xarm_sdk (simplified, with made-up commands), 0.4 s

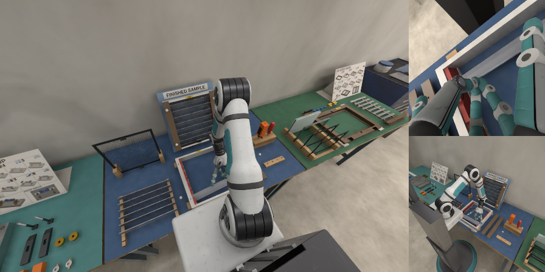R 327 -124 68, -62 1 -79, 79 0 -62, 0, tips 0 -4 145, 102 -33 138, 6 4 149, -6 4 149, -100 -33 139. Base. Camera 14 155 922, 59 -26 -77, -40 -92 0
arm.set_servo_cartesian([327.0, -123.8, 67.7, -142.0, -0.1, 89.6])
arm.set_gripper_position(0)
arm.move_thumb(0.0, -3.8, 145.1)
arm.move_index(102.2, -33.4, 138.3)
arm.move_middle(5.8, 4.2, 149.3)
arm.move_ring(-5.9, 4.4, 148.7)
arm.move_little(-100.3, -32.7, 139.2)
base.move(0.0, 0.0, 0.0)

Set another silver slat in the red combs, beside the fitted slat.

arm.set_servo_cartesian([318.1, -123.4, 58.9, -142.0, -0.1, 89.6])
arm.move_thumb(0.0, 7.0, 138.2)
arm.move_index(98.3, -32.0, 140.2)
arm.move_middle(-5.1, -7.4, 140.8)
arm.move_ring(4.5, -6.1, 140.7)
arm.move_little(-96.9, -31.7, 141.0)
base.move(-0.1, 0.0, 0.0)
